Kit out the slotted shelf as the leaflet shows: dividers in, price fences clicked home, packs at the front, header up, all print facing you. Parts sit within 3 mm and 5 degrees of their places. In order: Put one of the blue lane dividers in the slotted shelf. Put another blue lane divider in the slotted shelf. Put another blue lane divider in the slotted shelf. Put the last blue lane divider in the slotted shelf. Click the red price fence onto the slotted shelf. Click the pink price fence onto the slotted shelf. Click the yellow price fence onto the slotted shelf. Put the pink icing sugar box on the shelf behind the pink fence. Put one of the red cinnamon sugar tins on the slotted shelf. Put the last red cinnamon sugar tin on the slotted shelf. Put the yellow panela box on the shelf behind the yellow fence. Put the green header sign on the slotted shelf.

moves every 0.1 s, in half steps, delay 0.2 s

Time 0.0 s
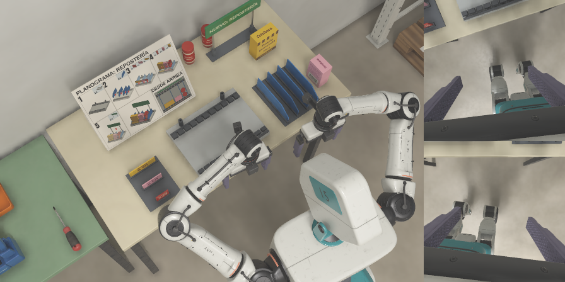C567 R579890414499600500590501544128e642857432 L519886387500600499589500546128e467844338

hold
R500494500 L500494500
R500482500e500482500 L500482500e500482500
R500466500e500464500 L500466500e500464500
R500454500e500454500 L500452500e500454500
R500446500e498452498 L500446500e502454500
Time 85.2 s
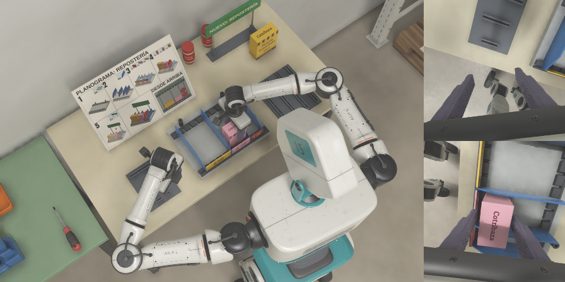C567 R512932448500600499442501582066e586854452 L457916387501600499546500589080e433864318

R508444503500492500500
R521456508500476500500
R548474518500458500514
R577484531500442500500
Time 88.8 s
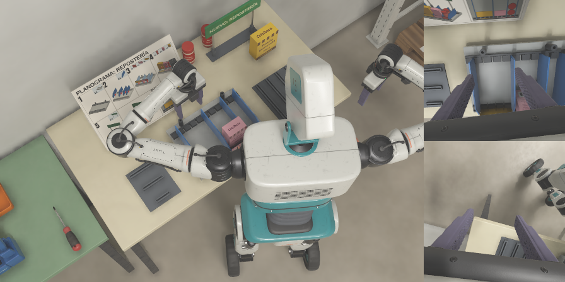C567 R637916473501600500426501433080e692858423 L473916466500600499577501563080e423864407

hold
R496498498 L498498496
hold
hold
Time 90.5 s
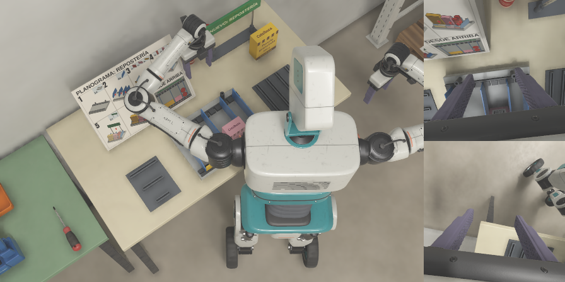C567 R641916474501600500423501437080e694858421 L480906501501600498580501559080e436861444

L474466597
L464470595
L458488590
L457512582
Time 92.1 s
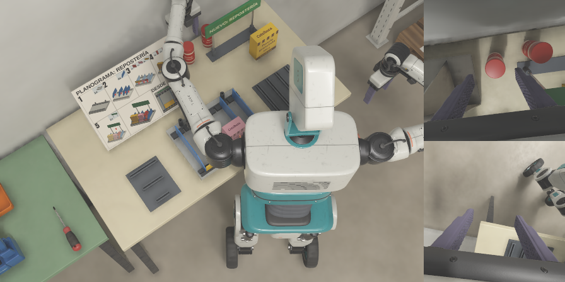C567 R641915474501600500423501437080e694858421 L466922543500600499581500559080e464861468

L506526503
L506546503
L502560502
L500566500
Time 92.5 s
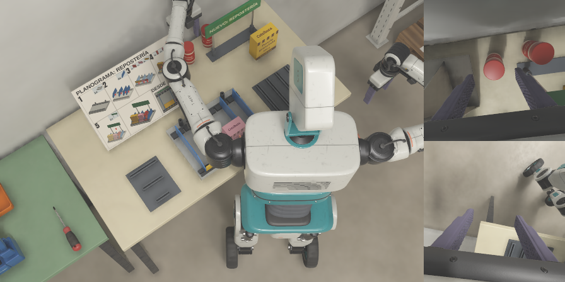C567 R641915474501600500423501437080e694858421 L467925544500600500581500559080e464862468

L500560500
L500546500
L500530500500500500460
L500516500
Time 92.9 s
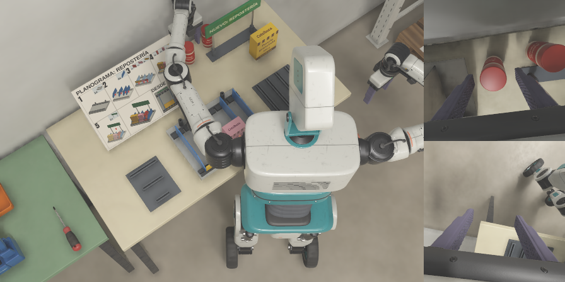C567 R641915474501600500423501437080e694858421 L467939544500600499581500559080e465868468

hold
hold
hold
hold
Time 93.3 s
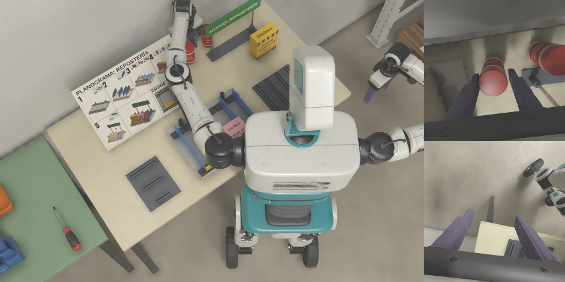C567 R641915474501600500423501437080e694858421 L467942544500600499581500559049e466870469

L500496500
L500488500
L500478502
L500470502
L502460498
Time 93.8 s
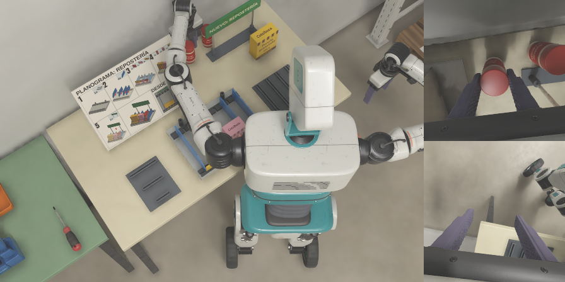C567 R641916474501600500423501437080e694858421 L467940544500600499581500559049e465870468

L509438489
L518414478
L532404455
L546408430
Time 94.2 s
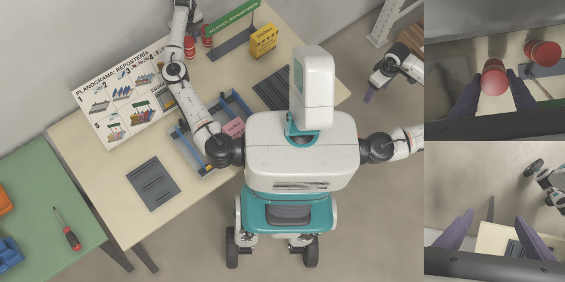C567 R641916474501600500423501437080e694858421 L469930543500600500581500559049e463866468

L560434408
L571462395
L577476389
L578480385
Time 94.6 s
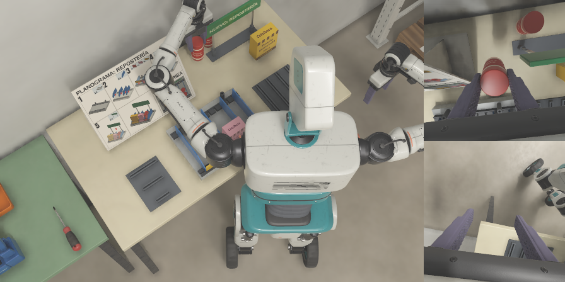C567 R641915474501600500423501437080e694858421 L480913527499600501581500559049e451859460

L578478385496504498500e476490474
L578476385496510498500
L580474387496524498500
L581474389498542498500
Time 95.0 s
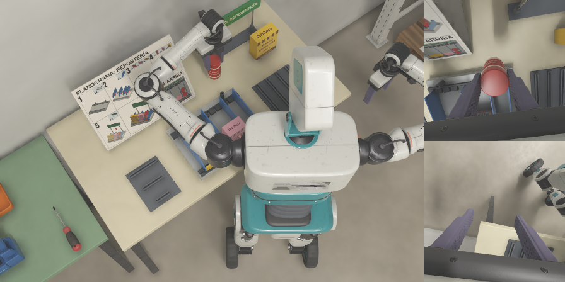C567 R641916474501600500423501437080e694859421 L496908502500600501582500557049e443858452

L573478397498560498500
L564484410496574498500
L554488427496580500500e522482520
L545488440498580500500e521466514
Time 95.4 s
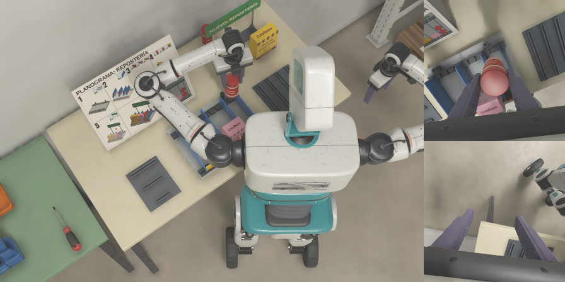C567 R641915474501600500423501437080e694859421 L512903480500600501597500525049e444855453

L540490448498580498500e521476514
L536492453498578498500e524492518
L530498457498574500500e524498520
L525502464500570500500
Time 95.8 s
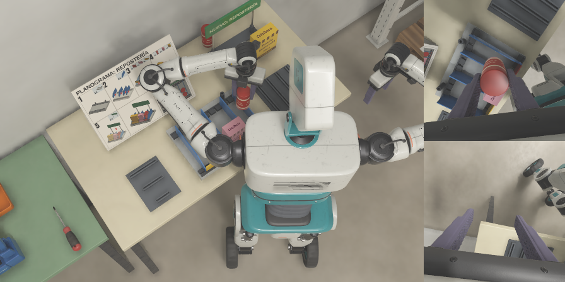C567 R641916474501600500423501437080e694858421 L522901467500600500594500466049e448851456

L518508476500556500500
L511516487498538500500
L504536496498520500500
L502552498
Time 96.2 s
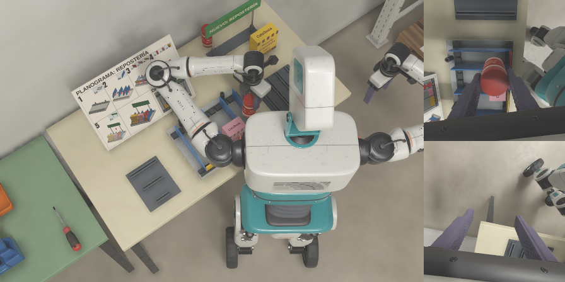C567 R641915474501600500423501437080e694858421 L527902460499600500568501427049e453851460

L500550500
L500538500
L500520500
L500506500
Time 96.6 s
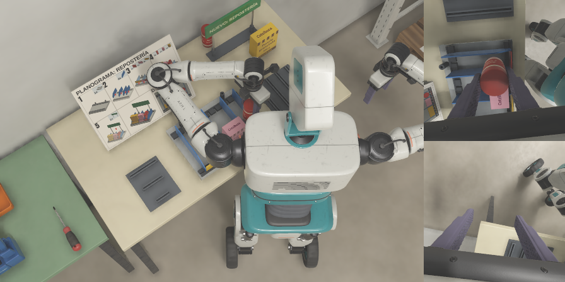C567 R641915474501600500423501437080e694858421 L527912460499600499564500423049e453857461

hold
hold
L500506498502502498500
L500518498504502496500
L498542498
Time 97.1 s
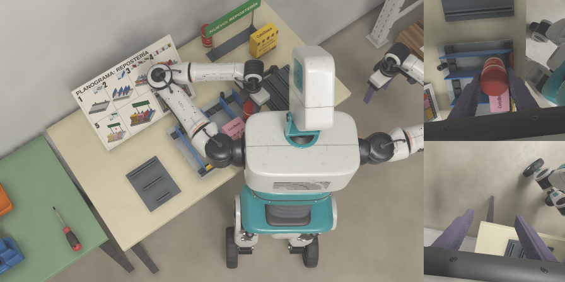C567 R641915474501600500423501437080e694858421 L527914460499600499564500423049e453859461

L498562500
L502566500e500528498
L504558498
L504542496
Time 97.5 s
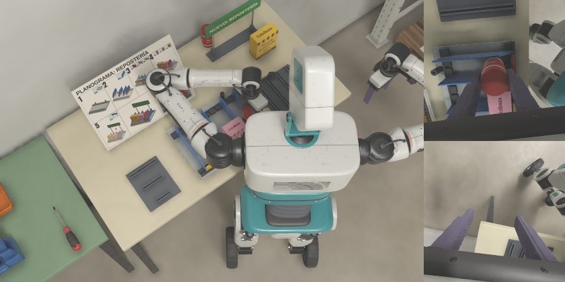C567 R641915474501600500423501437080e694858421 L527924460501600501563500423049e451864460

L502528496
L502512498
L500502498
hold
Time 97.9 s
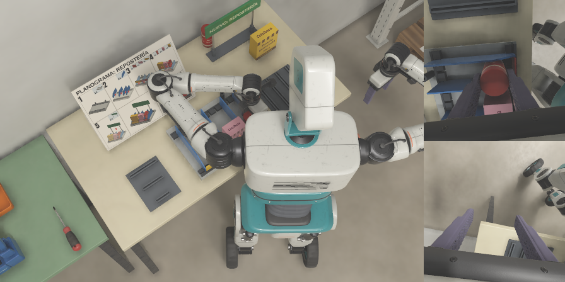C567 R641916474501600500423501437080e694858421 L528933459501600501563500423049e451869460

hold
L502500500
L504502498
L502506498500498502500
L502508498
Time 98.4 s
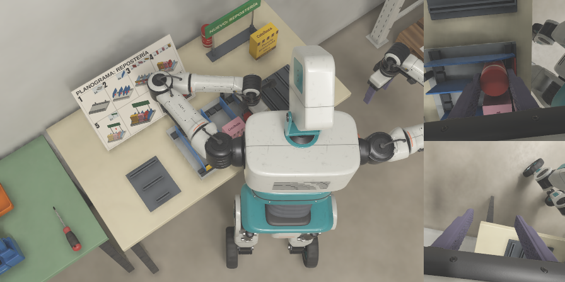C567 R641915474501600500423501437080e694858421 L528933459501600501563500423049e451869460

L502506498500500500500
hold
L500500500
hold
L500502500500500500515
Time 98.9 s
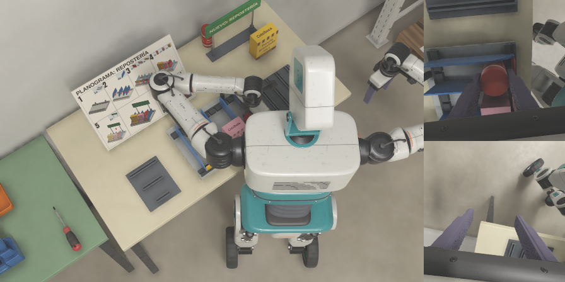C567 R641915474501600500423501437080e694858421 L528934458500600501564501423049e452870460

hold
hold
hold
hold
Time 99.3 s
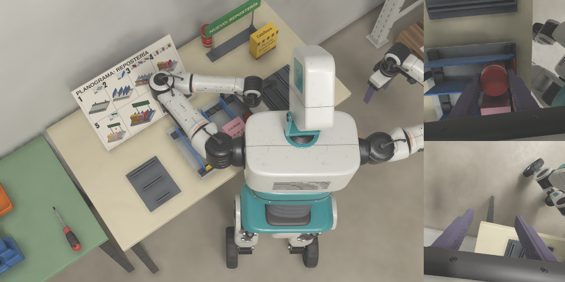C567 R641915474501600500423501437080e694858421 L528934458500600501564501423050e452870460

hold
L500498500
R500500500500492500500 L500486500
R500500500500482500500 L500472498500498500500
R500500500500468500500 L498448500500494500500
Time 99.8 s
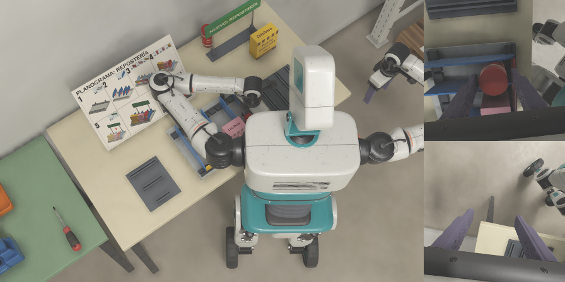C567 R641915474501600500423501436080e694858421 L528934458500600501564501423064e452870460

R502500500500456500500 L492428503498488500500
R500500500500442500500 L473424508498478500500
R500500498500432500500 L451436516498470500500
R498498498500426500500 L428454524498466500500
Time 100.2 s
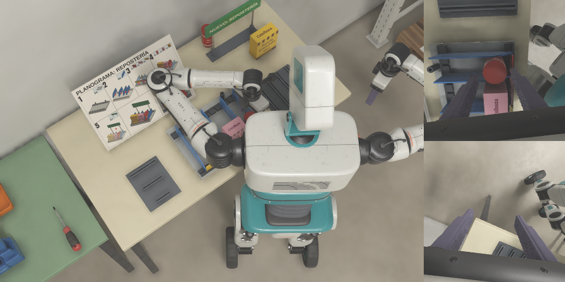C567 R641915473501600501443501418080e694858421 L527922459500600501569500427064e452864460

R500498500500426500500 L410472532498466500500
R500500500500426500500 L405486534500466500500
R500502500500426498500 L402496533500468502500
R498500500500428498500 L402500533500470502500
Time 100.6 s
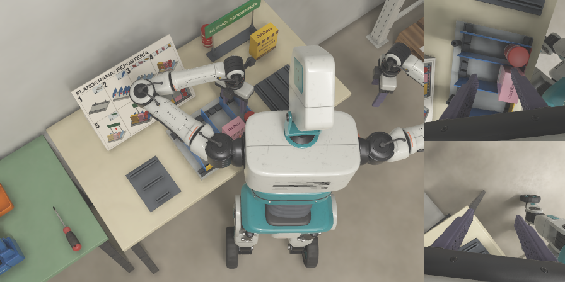C567 R641915473500600501495501400080e694859421 L510913465501600500585499447064e439860448

R498500500498428500500 L402504533500470502500
R500500500498426500500 L406508528498470502500
R502498500500426500500 L416512523498474502500
R500498500500426500500e500494498 L439512517500482502500
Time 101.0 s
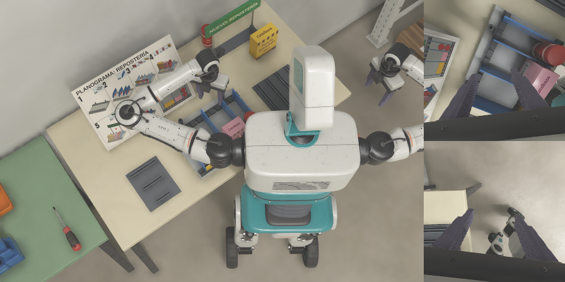C567 R642915472500600501548500412080e694859421 L489913471501600500595499468064e429862431

R500500498500428500500 L463510511502488502500
R500500500500436500500 L482504506
R500500500500448500500
R500500500500464500500 L500500500
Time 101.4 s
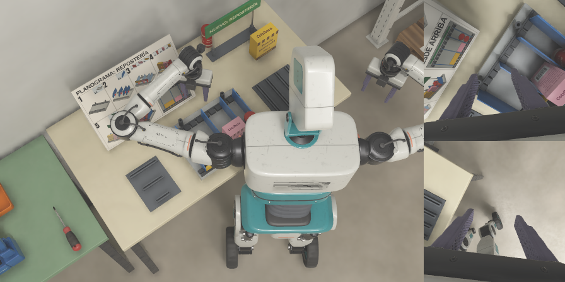C567 R643915473500600501587501451080e694859421 L477915475501600499598499480064e425863422

R500500500500478500500
R500500500500488500500
hold
hold
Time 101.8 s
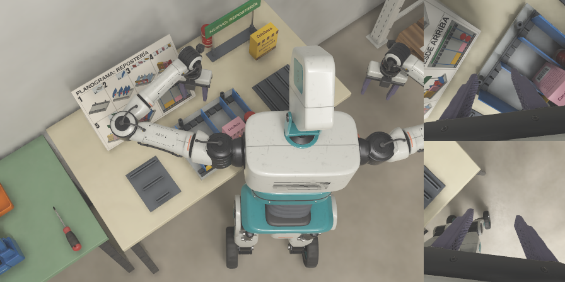C567 R643915473499600501596501473080e694859421 L477915475500600500598500480064e425863421

B500500501
B500500506
B501500515
B502500525
R498500500 B502500536
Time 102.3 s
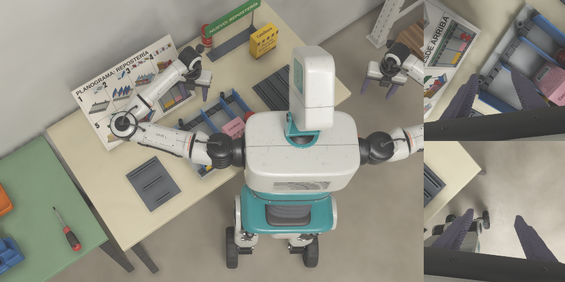C567 R642915473499600501597501475080e694859422 L476915474500600500598500481064e425863420

B503500546
R498500500 L498500498 B504500554
R498500502 B504500561
R498500502 B505500568
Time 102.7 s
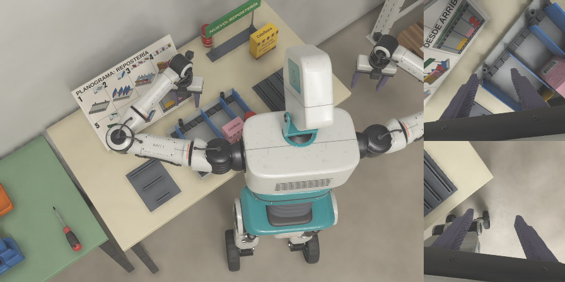C567 R633915482499600501599501485080e690859436 L468915466500600500600500491064e422863407

L500500498 B505501573
B505501576
B505500578
B506500579
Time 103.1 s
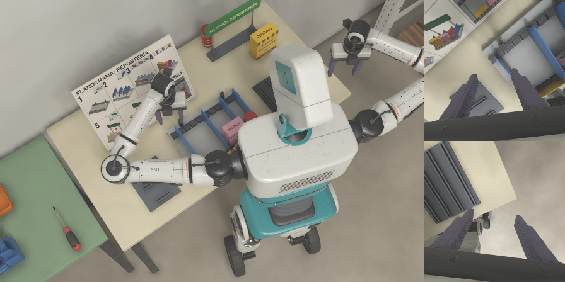C567 R611915497499600500600501505080e677859464 L453915448500600500599500511064e420863381

R500500500 B506500579
L500500500498500500500 B505501576
B505501572
B504500567
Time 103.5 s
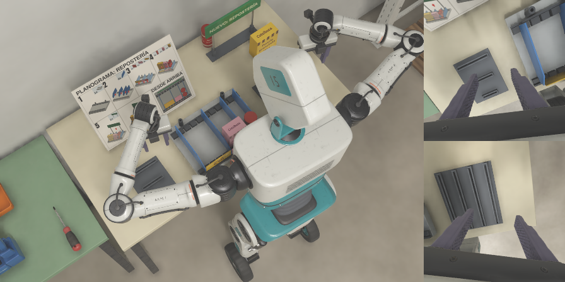C567 R583915509499600500596501529080e654859492 L441915423500600500594500535064e426863350

B504500561
B504500553
R502500500 B503500544
B502500535
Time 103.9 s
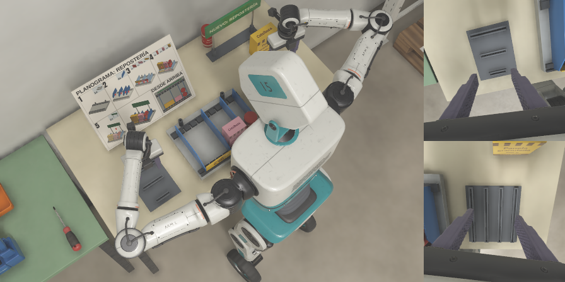C567 R557915513499600500588501548080e630859511 L436915400500600499585500553064e436863325

L500500502 B502500525
B501500514
R502500502
L502500502
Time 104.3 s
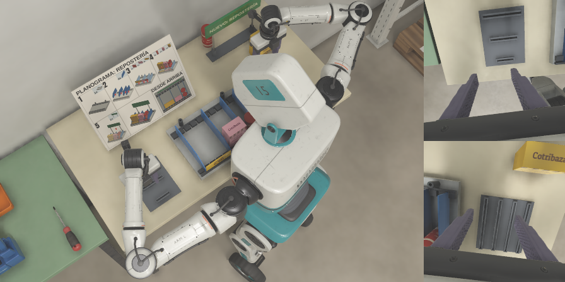C567 R544915513499600500582501557080e616859519 L436915387500600500578500562064e443863313

hold
hold
hold
hold
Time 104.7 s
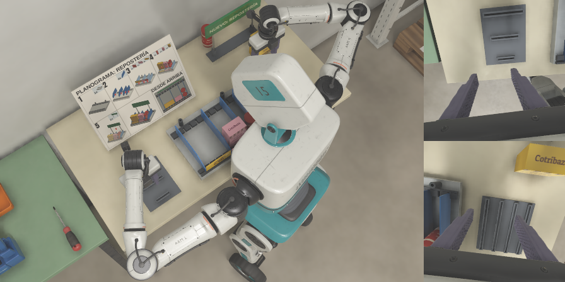C567 R543915513499600500582501558080e616859520 L436915387500600499578500563064e443863313

R489494509
R476486522
R455476540502500500500
R438466554502500502500
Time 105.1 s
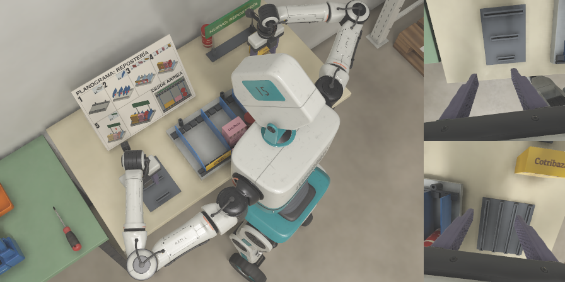C567 R541914514499600500582501558080e615859520 L436915386500600499578500563064e443863313

R427460565502500502500
R424458571504500502500
R422458571504500502500e421476511
R420460571504500504500e420472505
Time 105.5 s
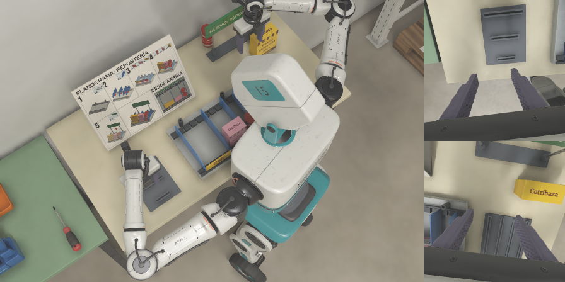C567 R528907527499600501582501558080e603856524 L436915387500600499578500563064e443863313

R420466575e418472499
R420472577504500502500e411478494
R421478579506500501500
R422486577506500503500
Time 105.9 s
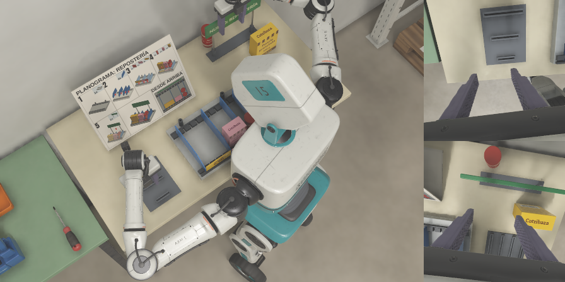C567 R510898542497600502582501558080e584851525 L436915386500600499578500563064e443863313

R432498570
R441508563
R453524554
R467556537
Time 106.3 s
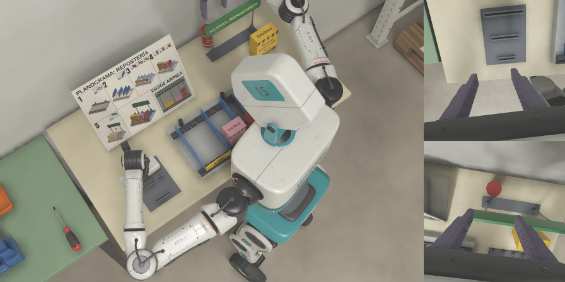C567 R495896558496600503582501558080e562848521 L436915387500600499578500563064e443863313

R484584523506500501500
R493592513
R497580506
R496558502
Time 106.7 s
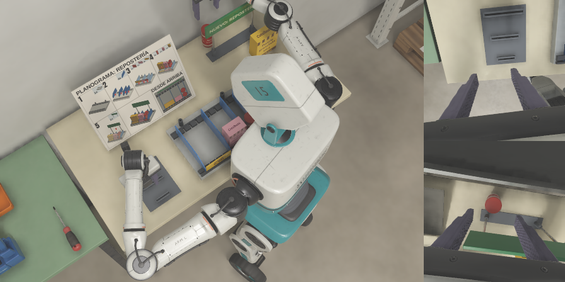C567 R489910564496600505582500558080e550852517 L436915387500600499578500563064e443863313

R498536500
R500516500
hold
hold
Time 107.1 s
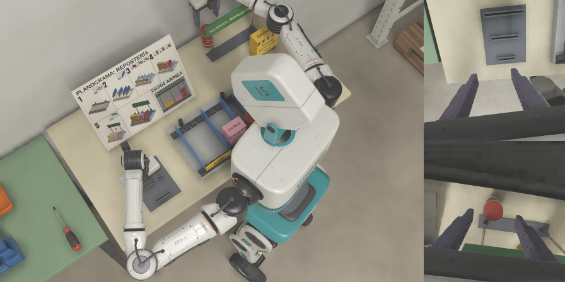C567 R488921565495600506582500558080e552859518 L436915387500600499578500563064e443863313

R500512498
R502526496
R502548498498502500500
R500564500
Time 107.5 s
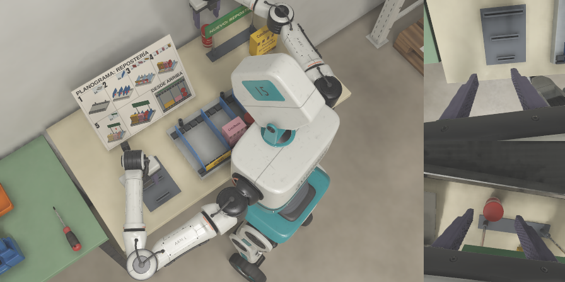C567 R488923564495600506582500558080e552859519 L436915386500600499578500563064e443863313

R498568496
R500560496
R500544498
R502530500
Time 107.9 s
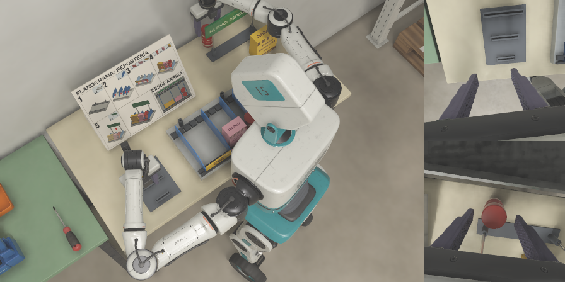C567 R488936564495600505582501557080e552865519 L436915387500600499578500563064e443863313

R500514500
hold
hold
R500500500500500500460
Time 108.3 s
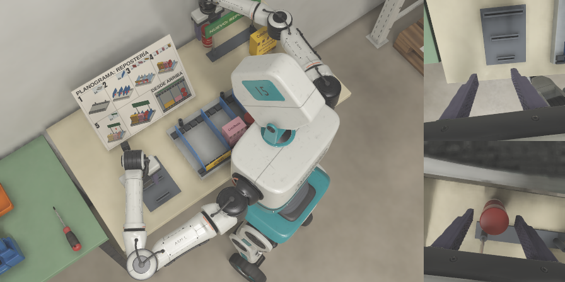C567 R488941564495600505582501557080e553869519 L436915387500600499578500563064e443863313

hold
hold
hold
hold
hold
